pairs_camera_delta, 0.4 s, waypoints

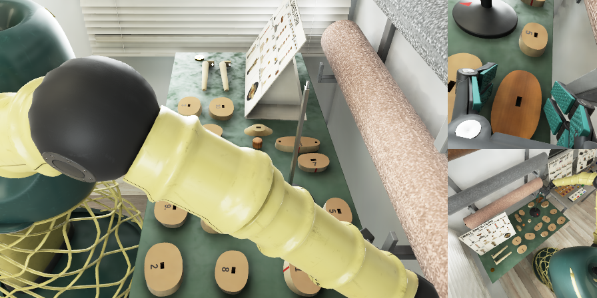R 260 225 759, 1 4 100, 100 2 -1, 84. Base. Camera 698, 1 -75 -66

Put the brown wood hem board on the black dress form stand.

position x=+0 y=-3 z=-2 grip=-24
